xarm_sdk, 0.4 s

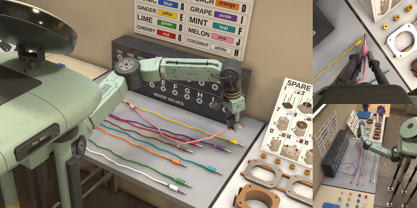R 750 -372 116, 18 -14 -97, -61 -79 0, 14. Base. Camera -423 -712 923, 73 43 -52, 53 -85 4
arm.set_servo_cartesian([749.6, -371.6, 116.2, 179.9, -13.4, -37.6])
arm.set_gripper_position(102)
base.move(0.0, 0.0, 0.0)

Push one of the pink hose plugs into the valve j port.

arm.set_servo_cartesian([791.2, -319.7, 119.7, 180.3, -13.6, -20.9])
arm.set_gripper_position(0)
base.move(0.1, 0.0, 0.0)
